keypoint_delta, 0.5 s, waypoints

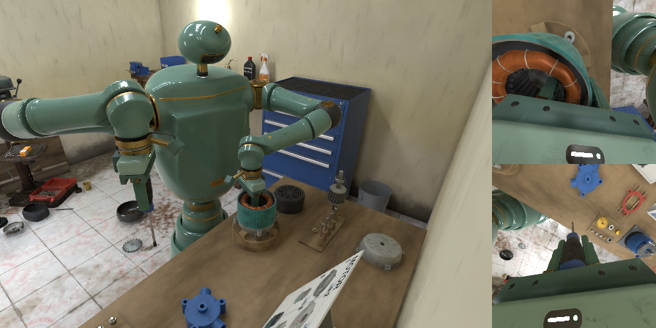R -214 365 518, 0 100 0, 10 0 -100, 29. L 21 581 793, 0 100 0, -45 0 89, 50. Base. Camera 676, 1 47 88, 100 -1 0

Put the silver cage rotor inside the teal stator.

R500499500501500491499500511 L500457501500501500500500500 B500500500
